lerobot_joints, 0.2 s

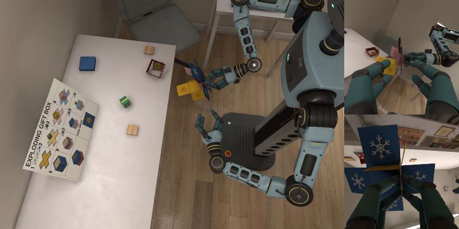R joints 82 24 -126 131 -1 -86 31, 409 -16 1022, 82 24 -51, -24 97 8, 0, tips 18 -6 130, 19 4 130, -19 6 129, -19 -4 130. L joints -10 56 -14 103 144 -57 18, 409 173 1057, 24 -97 -8, -82 -24 51, 44, tips 18 30 131, 19 -30 131, -19 -30 131, -19 30 131. Torso joints 834. Base. Camera 540 605 2118, 2 -37 -93, -99 -12 2
{"right_j1.pos": 82.5, "right_j2.pos": 23.6, "right_j3.pos": -126.4, "right_j4.pos": 130.8, "right_j5.pos": -1.3, "right_j6.pos": -86.3, "right_j7.pos": 30.6, "right_grip.pos": 0, "right_thumb_x.pos": 18.1, "right_thumb_y.pos": -6.1, "right_thumb_z.pos": 129.7, "right_index_x.pos": 18.6, "right_index_y.pos": 4.5, "right_index_z.pos": 129.6, "right_middle_x.pos": -18.6, "right_middle_y.pos": 6.5, "right_middle_z.pos": 129.4, "right_ring_x.pos": -18.6, "right_ring_y.pos": -4.2, "right_ring_z.pos": 129.8, "left_j1.pos": -9.8, "left_j2.pos": 55.7, "left_j3.pos": -13.6, "left_j4.pos": 103.0, "left_j5.pos": 143.6, "left_j6.pos": -57.1, "left_j7.pos": 18.3, "left_grip.pos": 39, "left_thumb_x.pos": 18.4, "left_thumb_y.pos": 30.4, "left_thumb_z.pos": 131.1, "left_index_x.pos": 18.6, "left_index_y.pos": -29.9, "left_index_z.pos": 130.7, "left_middle_x.pos": -18.6, "left_middle_y.pos": -30.3, "left_middle_z.pos": 131.0, "left_ring_x.pos": -18.6, "left_ring_y.pos": 30.5, "left_ring_z.pos": 131.2, "t1.pos": 833.7, "forward.pos": 0.0, "left.pos": 0.0, "turn_left.pos": 0.0}

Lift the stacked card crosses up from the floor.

{"right_j1.pos": 82.5, "right_j2.pos": 23.7, "right_j3.pos": -126.4, "right_j4.pos": 130.9, "right_j5.pos": -1.2, "right_j6.pos": -86.4, "right_j7.pos": 30.5, "right_grip.pos": 0, "right_thumb_x.pos": 17.9, "right_thumb_y.pos": 11.9, "right_thumb_z.pos": 119.7, "right_index_x.pos": 18.6, "right_index_y.pos": -24.6, "right_index_z.pos": 108.6, "right_middle_x.pos": -18.6, "right_middle_y.pos": -21.5, "right_middle_z.pos": 110.3, "right_ring_x.pos": -18.6, "right_ring_y.pos": 23.8, "right_ring_z.pos": 109.8, "left_j1.pos": -9.9, "left_j2.pos": 55.7, "left_j3.pos": -13.5, "left_j4.pos": 103.1, "left_j5.pos": 143.6, "left_j6.pos": -57.0, "left_j7.pos": 18.3, "left_grip.pos": 40, "left_thumb_x.pos": 18.4, "left_thumb_y.pos": 31.2, "left_thumb_z.pos": 130.8, "left_index_x.pos": 18.6, "left_index_y.pos": -30.2, "left_index_z.pos": 130.7, "left_middle_x.pos": -18.6, "left_middle_y.pos": -30.8, "left_middle_z.pos": 131.4, "left_ring_x.pos": -18.6, "left_ring_y.pos": 30.7, "left_ring_z.pos": 131.3, "t1.pos": 833.7, "forward.pos": 0.1, "left.pos": -0.1, "turn_left.pos": 0.0}
